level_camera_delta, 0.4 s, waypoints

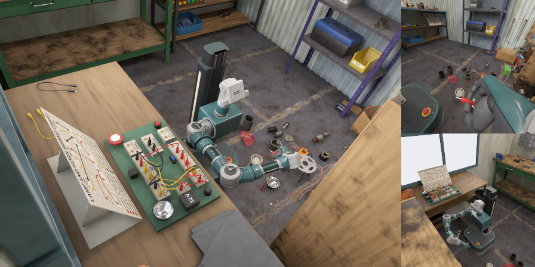R 585 1250 1020, -40 85 35, 66 0 75, 0, tips 17 35 106, 19 56 108, 7 45 63, -10 43 56, -22 42 50. Base. Camera 1791, 10 74 67, 99 -14 0

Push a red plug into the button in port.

R500499500500500500499t500508495i501493496m500500500r500500500l500500500 B500500500
